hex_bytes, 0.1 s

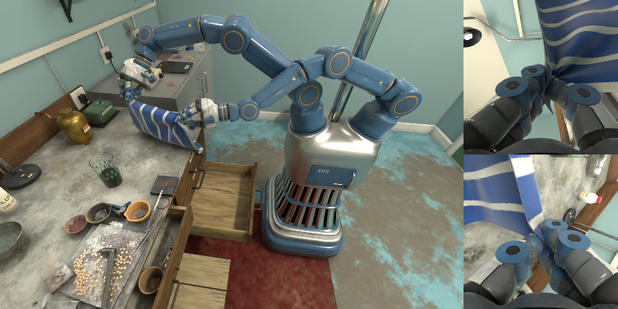R -379 386 723, -42 73 -54, -45 -68 -58, 0, tips 0 -4 116, 17 9 120, -18 7 119. L -158 400 605, -99 7 -12, 7 100 1, 0, tips 0 12 115, 17 -1 116, -17 -3 117. Camera 1342, 0 69 73, 100 -1 0

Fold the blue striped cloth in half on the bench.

81D8188D6800800800FFF80080080080080080080080080077A88986D8017CD7FEFFF800800800800800800800800800
